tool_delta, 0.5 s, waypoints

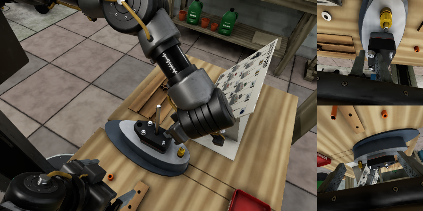R -87 477 160, 35 81 47, -80 0 60, 110. L 65 523 326, -36 88 31, -65 0 -76, 22. Base. Camera 1468, 4 77 63, 100 -5 0

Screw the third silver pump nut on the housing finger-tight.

R500500500 L500501500470500443500 B500500500
